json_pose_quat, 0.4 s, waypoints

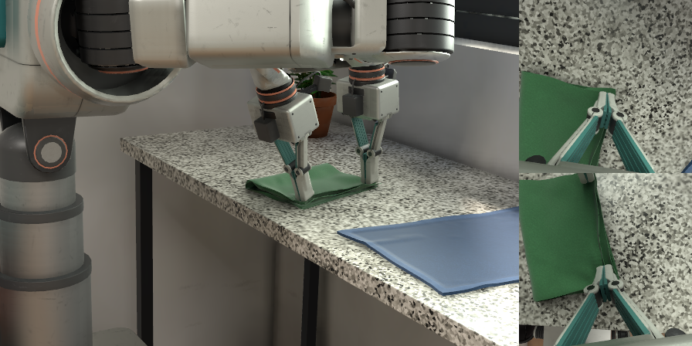R 443 -148 27, 37 8 -93, 21 -98 0, 0. L 613 -112 25, 13 3 -99, 23 -97 0, 0. Camera -355 -1319 443, 50 82 -26, 86 -51 3
{"right": {"position": [0.443, -0.148, 0.027], "rotation": [0.020, -0.976, -0.104, -0.189], "gripper": 0.000}, "left": {"position": [0.613, -0.112, 0.025], "rotation": [0.008, -0.991, -0.114, -0.067], "gripper": 0.000}}

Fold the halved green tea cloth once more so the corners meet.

{"right": {"position": [0.443, -0.148, 0.047], "rotation": [0.018, -0.977, -0.098, -0.190]}, "left": {"position": [0.614, -0.112, 0.046], "rotation": [0.008, -0.991, -0.114, -0.069]}}
